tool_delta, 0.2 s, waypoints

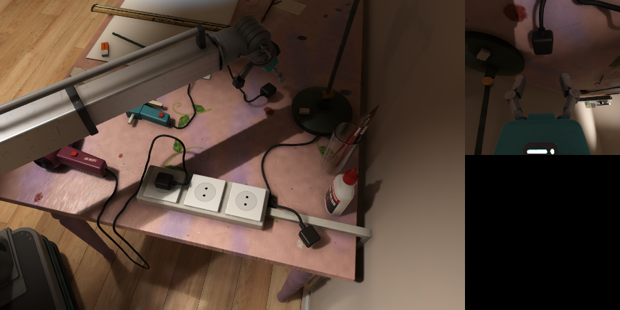R 120 662 692, 36 88 32, -66 1 75, 54. Camera 761, 1 85 53, 100 -1 0

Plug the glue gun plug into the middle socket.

R514500526500501500500
